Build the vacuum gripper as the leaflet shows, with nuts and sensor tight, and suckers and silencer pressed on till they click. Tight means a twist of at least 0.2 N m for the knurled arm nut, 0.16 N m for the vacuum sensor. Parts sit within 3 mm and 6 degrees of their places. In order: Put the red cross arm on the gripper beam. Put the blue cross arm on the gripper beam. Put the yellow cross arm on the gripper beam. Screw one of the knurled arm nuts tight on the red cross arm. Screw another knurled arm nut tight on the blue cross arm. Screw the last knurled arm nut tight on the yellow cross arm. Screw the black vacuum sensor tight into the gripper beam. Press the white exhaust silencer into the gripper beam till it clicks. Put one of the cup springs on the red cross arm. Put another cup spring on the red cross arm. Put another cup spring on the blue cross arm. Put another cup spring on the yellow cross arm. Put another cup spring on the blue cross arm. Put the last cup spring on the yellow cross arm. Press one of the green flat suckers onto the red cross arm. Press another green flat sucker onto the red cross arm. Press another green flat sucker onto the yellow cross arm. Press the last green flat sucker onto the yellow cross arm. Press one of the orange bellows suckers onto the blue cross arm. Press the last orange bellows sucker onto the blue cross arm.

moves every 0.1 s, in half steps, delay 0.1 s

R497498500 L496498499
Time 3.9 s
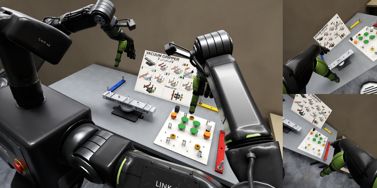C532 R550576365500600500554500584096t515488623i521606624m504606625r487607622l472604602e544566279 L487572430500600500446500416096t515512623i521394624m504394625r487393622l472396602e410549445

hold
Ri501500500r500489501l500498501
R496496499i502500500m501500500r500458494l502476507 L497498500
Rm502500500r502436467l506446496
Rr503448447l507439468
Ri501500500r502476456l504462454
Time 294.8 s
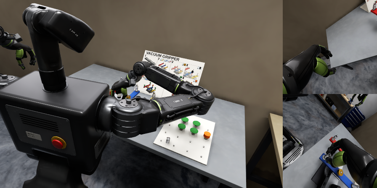C532 R480634439500600500402500521009t515535624i524560625m506559625r490543556l478542551e564596393 L359599466500600500475500403042t515481624i523424625m506424625r490460566l479461559e310584389

Rt500497500i500503500m500503500
Rt500495500i500505500m500505500
Rt500492500i500508500m500508500r500498503l501498503
Rt500494500i500504500m500505500r500497504l500499503
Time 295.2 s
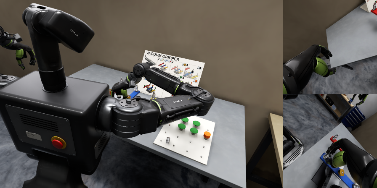C532 R480634439500600500402500521017t515531624i524564625m506563625r490542558l478542552e564597393 L359599466500600500475500403042t515481624i523424625m506424625r490460566l479461559e310584389

Rr500499506l501498505
Rt500497500i500502500m500502500
Ri500502500r500501503l501499504
R502494496r500500502l500500502
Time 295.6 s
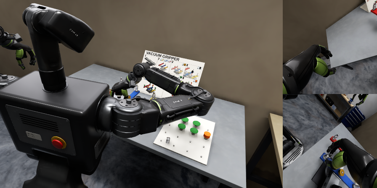C532 R480634439500600500402500521027t515526624i524568625m506568625r490540564l479539557e564596393 L359599466500600500475500403042t515481624i523424625m506424625r490460566l479461559e310584389

R502474496r500500502
R504450496l500500501
R510438493e503464497
R522436485m500501500e509466486 Le500500500
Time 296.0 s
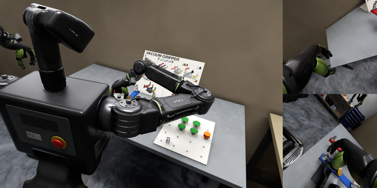C532 R481627439500600500402500521030t515525624i524569625m506569625r490540566l479539559e565592393 L359599466500600500475500403042t515481624i523424625m506424625r490460566l479461559e310583388

R547454471e523478457
R571478457
R586494449
R589510446t500499500
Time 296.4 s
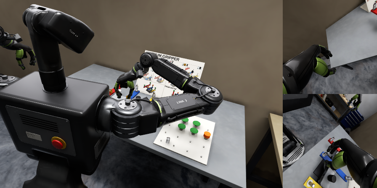C532 R492619432500600501402500521030t515525624i524569625m506570625r490540566l479539560e571590378 L359599466501600500475500403042t515481624i523424625m506424625r490460566l479461559e310585389

R586524449
R583534452
R580542454
R577546454i500501500
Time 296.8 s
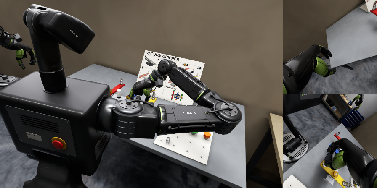C532 R511625421499600501402499521031t515524624i524569625m506570625r490540566l479539560e574591355 L359599465500600500475500403042t515481624i523424625m506424625r490460566l479461559e310585389

R576550456
R574552457
R574552457
R576552458
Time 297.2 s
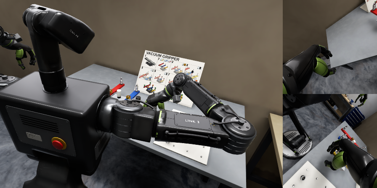C532 R527636411499600501402499521031t515524624i524570625m506570625r490540566l479539560e573589337 L359599465500600500475500403042t515481624i523424625m506424625r490460566l479461559e310585389

R571554460
R564552463
R544544474
R525534486
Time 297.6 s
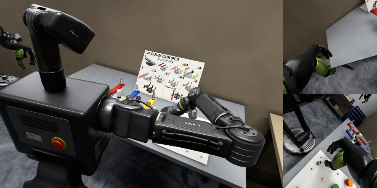C532 R541648403499600501402499521031t515524624i524570625m506570625r490540566l479539560e570586329 L359599465500600500475500403042t515481624i523424625m506424625r490460566l479461559e310585389

R510518496
hold
hold
R500498500
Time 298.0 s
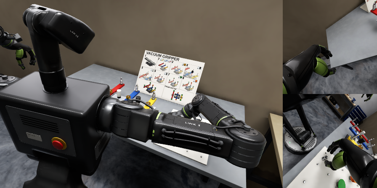C532 R543651402500600500402500521031t515524624i524570625m506570625r490540566l479539560e570586329 L359599465500600500475500403042t515481624i523424625m506424625r490460566l479461559e310585389

R500502500
R500514500
R501528501
R501530501
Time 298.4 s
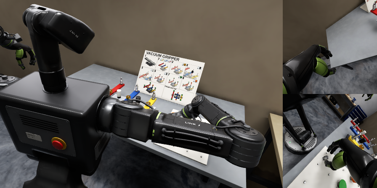C532 R543654402500600500402500521031t515524624i524570625m506570625r490540566l479539560e570586330 L359599465500600500475500403042t515481624i523424625m506424625r490460566l479461559e310585389

R501526501
R501518501
hold
R500502500
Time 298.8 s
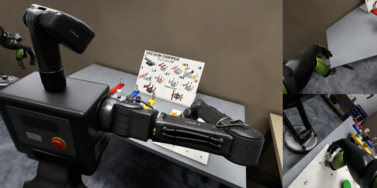C532 R544658402500600500402500521031t515524624i524570625m506570625r490540566l479539560e571587331 L359599465500600500475500403042t515481624i523424625m506424625r490460566l479461559e310585389

Rt500504500i500495500m500496500
Ri500498500m500499500l500500499
Ri500496500m500497500l501500500
Rt500503500l500500499
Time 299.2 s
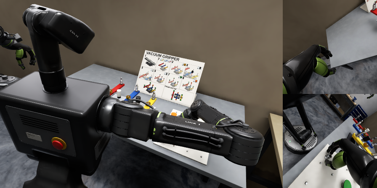C532 R544659402500600500402500521024t515528624i524567625m506567625r490540566l479539559e571587331 L359599465500600500475500403042t515481624i523424625m506424625r490460566l479461559e310585389

Rt500499500i499500500m500501500l500500501
Rt500504499i500498499m500499499l500500499
Rt500504500i500495500m500496500l500500501
Ri500496500m500494500
Ri500497501m500497501
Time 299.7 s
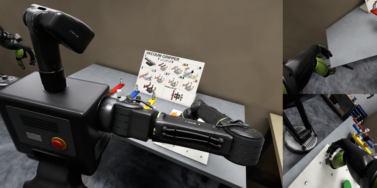C532 R544659402500600500402500521017t515532624i524563625m506564625r490540566l479539560e571587331 L359599465500600500475500403042t515481624i523424625m506424625r490460566l479461559e310585389

Rt500503500i500496500m500496500
Rt500499500i500499500m501500500
Rt500505499i500497499m500497499r500500499l500500498
Rt501509497i499496498m500496498r500500497
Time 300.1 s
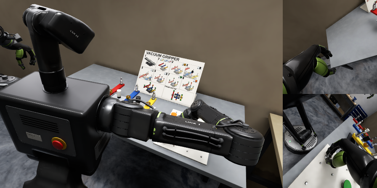C532 R544659402500600500402500521013t515533624i524560625m507562625r490540566l479539560e571587331 L359599465500600500475500403042t515481624i523424625m506424625r490460566l479461559e310585389

Rt501510497l501500497
R499496501m500495498r500500497l501501497
R499488501t500507498r500500497
R500476503l501500498
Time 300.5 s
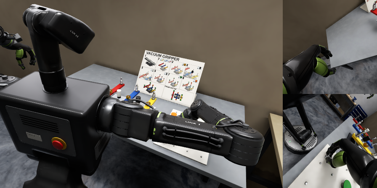C532 R543658402500600500402500521010t516535623i523559624m506561625r490540562l479540556e571586331 L359599465500600500475500403042t515481624i523424625m506424625r490460566l479461559e310585389

R491458508r500500497l500500498
R479442516l500500498
R462430532
R448424547r499501497l500501498
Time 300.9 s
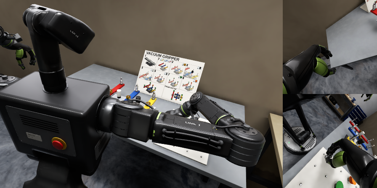C532 R539646406500600501402500521010t515535624i523559624m507561625r491540559l479540554e571587332 L359599465500600500475500403042t515481624i523424625m506424625r490460566l479461559e310585389

R439424552
R436426555
R436426555r500501499l500501498e513510580
R438428554e507500585 Le501500499
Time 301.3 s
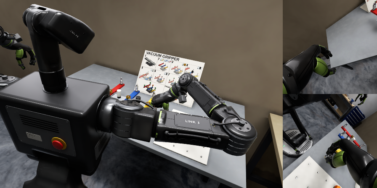C532 R525630417500600500402500521010t515535624i523559624m507561625r490541557l478541552e574590347 L359599465500600500475500403042t515481624i523424625m506424625r490460566l479461559e310584389

R439430552
R441434548i500498500r500502499
R453450540
R468476527
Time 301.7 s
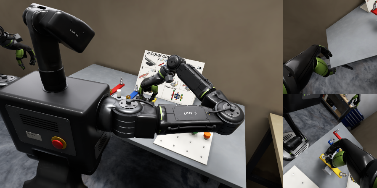C532 R513617428500600500402500521010t516535623i523559625m507561625r490543556l478542551e574589365 L359599466500600500475500403042t515481624i523424625m506424625r490460566l479461559e310585389

R482504513
R494520505
R500518500
hold
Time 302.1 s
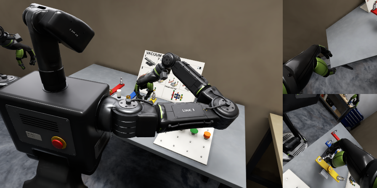C532 R511619430500600500402500521010t516535623i523558625m507561625r490543556l478542551e573590368 L359599466500600500475500403042t515481624i523424625m506424625r490460566l479461559e310585389

hold
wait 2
R501500499
R502502496
R503506494
